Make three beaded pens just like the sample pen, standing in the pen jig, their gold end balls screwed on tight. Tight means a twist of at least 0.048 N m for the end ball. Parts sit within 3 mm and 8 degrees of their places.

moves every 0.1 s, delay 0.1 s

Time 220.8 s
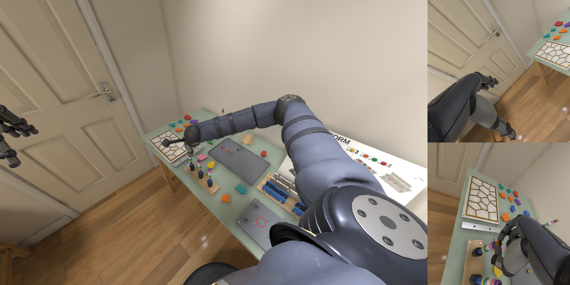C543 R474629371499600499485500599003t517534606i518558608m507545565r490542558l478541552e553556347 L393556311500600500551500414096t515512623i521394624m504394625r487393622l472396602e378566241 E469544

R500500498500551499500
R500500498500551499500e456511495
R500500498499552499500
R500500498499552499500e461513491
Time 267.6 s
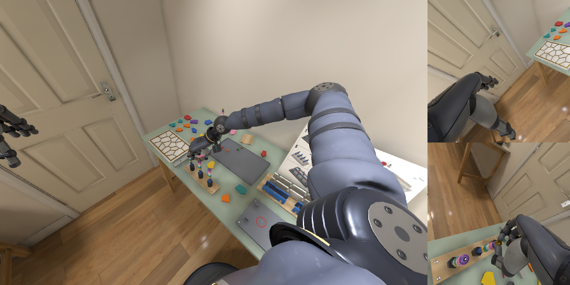C543 R487631359501600500401501514003t517534606i518558608m506545564r490542558l478541552e578544341 L393558311500600500551500414096t515512623i521394624m504394625r487393622l472396602e378567241 E469544

R501501499500524500500e506501498
R501501499500526500500
R501500500500527500500
R501500501500528500500
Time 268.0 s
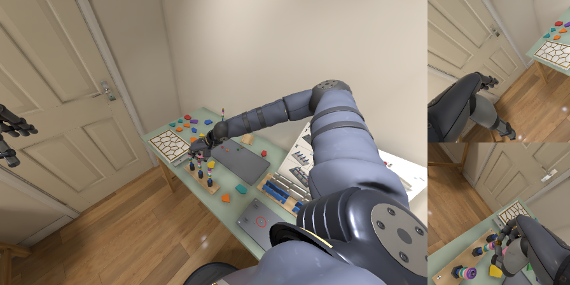C543 R487630359500600499415501553003t517534606i518558608m506545564r490542558l478541552e580547340 L393557311500600500551500414096t515512623i521394624m504394625r487393622l472396602e378567241 E469544

R501501501500534500500
R500501500500544500500e484514507
R500500499500550500500 Le499498498
R500500499500552500500
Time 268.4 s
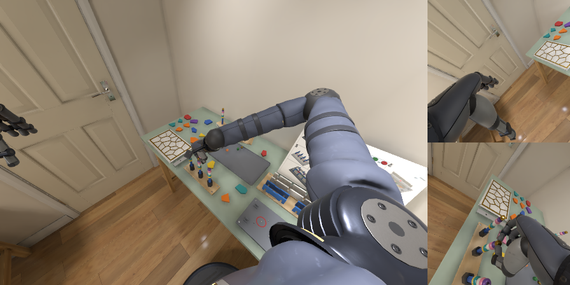C543 R487630359499600499464501593003t517534606i518558608m506545564r490542558l478541552e574552343 L393557311500600500551500414096t515512623i521394624m504394625r487393622l472396602e378567241 E469544

R500501499500552499500
R500501499500552499500e453510509
R500501498500553499500
R500501498500553498500
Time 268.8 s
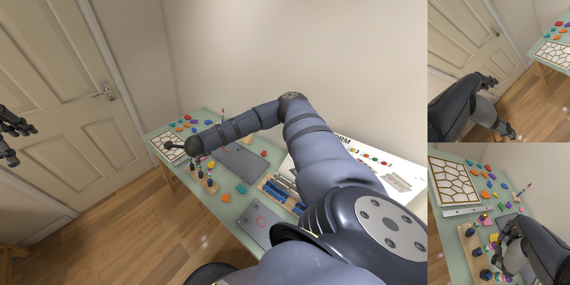C543 R488630359498600500531500595002t517534606i518558608m506545564r490542558l478541552e556556346 L393557311500600500551500414096t515512623i521394624m504394625r487393622l472396602e378566241 E469544

R500501498499552498500e460514500
R499501498499552499500e463501499
R499500498499539499500e471493498
R499500499499518499500
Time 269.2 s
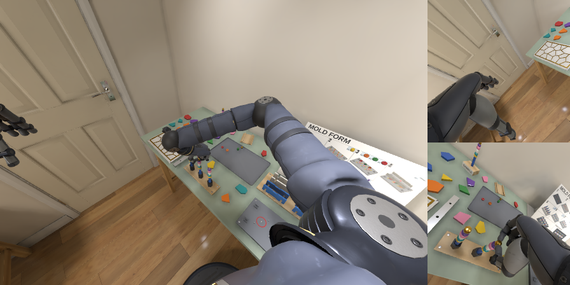C543 R488631358500600500586500551002t517534606i518558608m506545564r490542558l478541552e542560346 L394558311500600500551500414096t515512623i521394624m504394625r487393622l472396602e378567241 E469544

R500501499
hold
R501500500500500500500
Rt501502499r500501499
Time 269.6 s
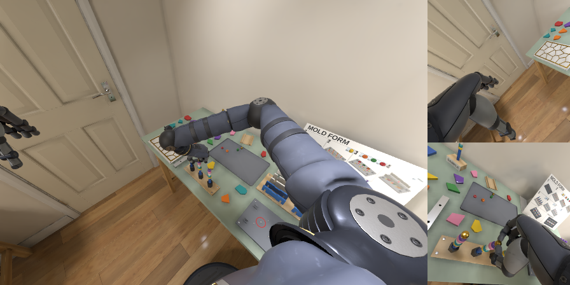C543 R487632358500600500587500550002t517534606i518558608m506545564r490542558l478541552e541560346 L393559311500600500551500414096t515512623i521394624m504394625r487393622l472396602e378567240 E469544

Rt500501499i500498499
Rt500499500i500501500r500499500
Rt500498500i500502500r500499501
R500501500t500496501i500503500
R500501500500487500500t500496500i500504500
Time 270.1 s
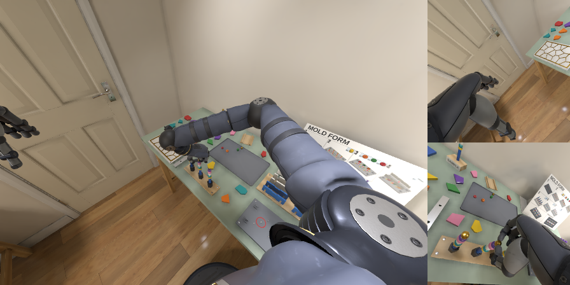C543 R487632358500600500587500550006t517532606i518560608m506545564r490541558l478541552e541560346 L393559311500600500551500414096t515512623i521394624m504394625r487393622l472396602e378567240 E469544

R500501501500466500500t500495501i499506500m500499503r500500502l500499502e516489502
R501500501500452500500t500498500m500499506r500498503
R502499501500449500500m500499507r500498503l501498503e535484501
R501499501500449501500m500500506r500498503l501499503
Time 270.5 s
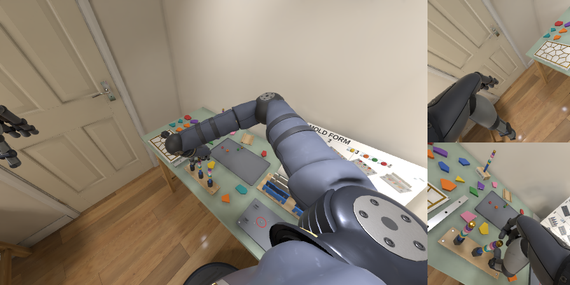C543 R488631358500600500551500586012t517528606i517566608m506543569r490540561l478540554e551553347 L394558311500600500551500414096t515512623i521394624m504394625r487393622l472396602e378566241 E469544

R500500501500448500500r500500502l501499503e542488496
R499500501500448500500r500500502
R499499501500449501500t500499500m500500501r500500502l500500502e545491491
R500499501500449501500r500500502l500500502
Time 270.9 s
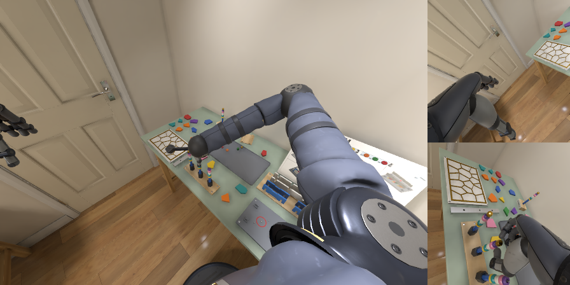C543 R487630359501600500477500597012t517528606i517566608m506543573r490539564l479539557e569548344 L393557311500600500551500414096t515512623i521394624m504394625r487393622l472396602e378565241 E469544

R500500500500448501500r500501501
R500500501499454501500r500501501e519487492
R499499502499465501500r500501501
R498499502500471501500
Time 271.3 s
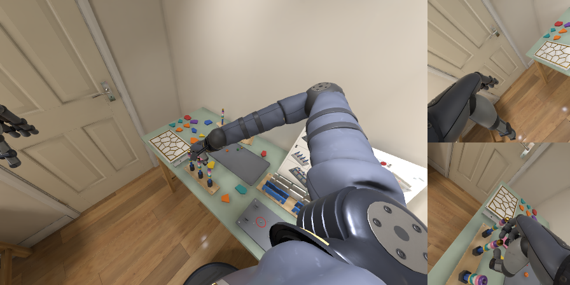C543 R487631359501600499416501554013t517527606i517566608m506543574r490540566l479539559e578544341 L393558311500600500551500414096t515512623i521394624m504394625r487393622l472396602e378567241 E469544

R499500500500473500500
R499499501500476500500e486477500
R499499502500480500500e493495501
R499500501500482500500
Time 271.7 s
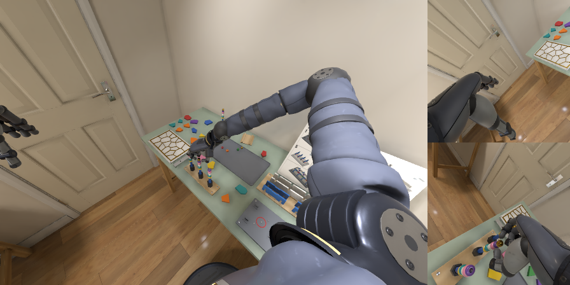C543 R487631359501600500403501525013t517527606i517566608m506543574r490540566l479539559e574537341 L393558311500600500551500414096t515512623i521394624m504394625r487393622l472396602e378566241 E469544

R500500500500482500500e513529501
R501500500500482501500
R501500500500479500500e509532500
R500500499500470500500
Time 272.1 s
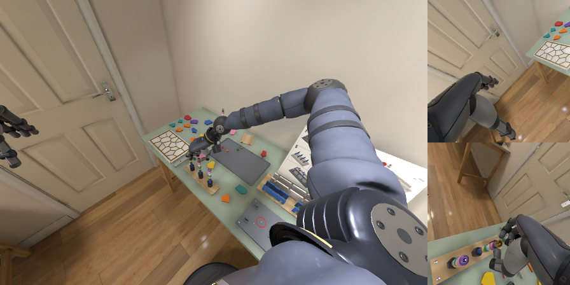C543 R486631359501600500400501494013t517527606i517566608m506543574r490540566l479539559e578549341 L393558311500600500551500414096t515512623i521394624m504394625r487393622l472396602e378567241 E469544

R499501499500461500500
R498500499500455500500
R498500499500451500500e463514510
R499500499500448500500
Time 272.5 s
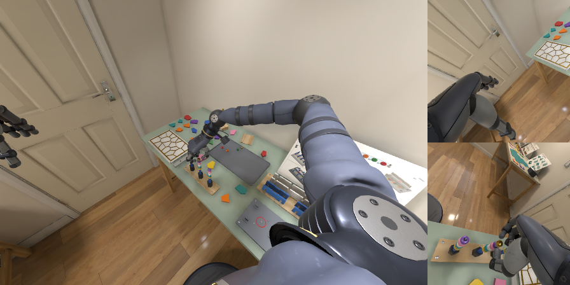C543 R486631359501600500417501444013t517527606i517566608m506543574r490540566l479539559e569559344 L393558311500600500551500414096t515512623i521394624m504394625r487393622l472396602e378566240 E469544

R499500499500448500500e452507508
R500501498500448499500
R500499499501448499500e450500503
R500499499501448499500
